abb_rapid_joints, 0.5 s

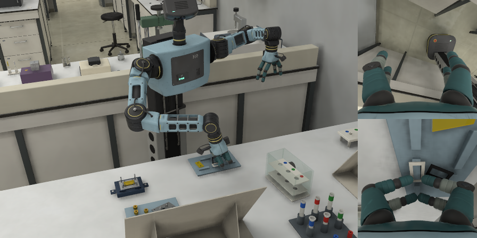R joints 60 40 -71 93 -107 76 68, 510 -120 14, 8 25 -97, -95 32 0, 12, tips 19 -14 109, 19 14 109, -19 8 105, -19 -8 105. L joints 97 110 -77 134 -77 106 -64, 279 403 211, 0 0 -100, 0 -100 0, 112, tips 19 66 131, 19 -66 131, -19 -66 131, -19 66 131. Torso joints 755. Base. Camera 1520 -1048 988, -72 50 -48, 59 81 -4
T_ROB_R: MoveAbsJ [60.3,39.5,-71.1,92.8,-106.8,76.0,67.6], vmax, fine, tool0;
T_ROB_R: g_MoveTo 12.1;
T_ROB_R: Set_thumb [18.7,-14.1,108.9];
T_ROB_R: Set_index [18.6,14.2,109.3];
T_ROB_R: Set_middle [-18.6,7.9,105.1];
T_ROB_R: Set_ring [-18.6,-7.7,105.2];
T_ROB_L: MoveAbsJ [97.3,109.8,-76.6,134.0,-77.5,106.2,-64.3], vmax, fine, tool0;
T_ROB_L: g_MoveTo 111.7;
T_ROB_L: Set_thumb [18.6,66.1,131.0];
T_ROB_L: Set_index [18.6,-66.1,131.0];
T_ROB_L: Set_middle [-18.6,-66.1,131.0];
T_ROB_L: Set_ring [-18.6,66.1,131.0];
Set_torso [755.2];
Set_base [0.0,0.0,0.0];

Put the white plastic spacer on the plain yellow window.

T_ROB_R: MoveAbsJ [62.5,49.8,-66.9,101.5,-100.6,80.8,65.9], vmax, fine, tool0;
T_ROB_R: g_MoveTo 0.0;
T_ROB_R: Set_thumb [18.7,-9.9,105.6];
T_ROB_R: Set_index [18.6,6.2,104.4];
T_ROB_R: Set_middle [-18.6,8.3,104.7];
T_ROB_R: Set_ring [-18.6,-7.5,104.6];
T_ROB_L: MoveAbsJ [97.3,109.8,-76.6,134.1,-77.4,106.2,-64.2], vmax, fine, tool0;
Set_base [-0.1,-0.1,0.0];
